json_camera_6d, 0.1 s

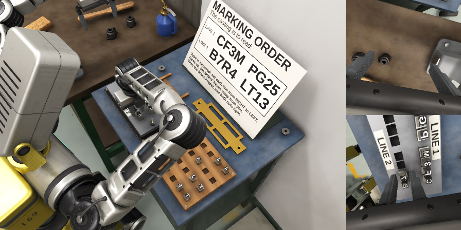R -123 -17 1033, 2 53 84, 83 -48 29, 25. L -270 -354 1112, 2 53 85, -83 48 -28, 110. Base. Camera 912, -2 -53 -85
{"right": {"position": [-0.123, -0.017, 1.033], "rotation": [-0.559, -0.695, 0.452, 0.829, -0.480, 0.287], "gripper": 0.025}, "left": {"position": [-0.270, -0.354, 1.112], "rotation": [0.559, 0.695, -0.451, -0.829, 0.482, -0.284], "gripper": 0.110}, "base": [0.000, 0.000, 0.000]}

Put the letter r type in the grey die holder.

{"right": {"position": [-0.116, -0.018, 1.009], "rotation": [-0.559, -0.696, 0.451, 0.829, -0.481, 0.286], "gripper": 0.025}, "left": {"position": [-0.270, -0.354, 1.111], "rotation": [0.559, 0.695, -0.451, -0.829, 0.482, -0.284], "gripper": 0.110}, "base": [0.000, 0.000, 0.000]}
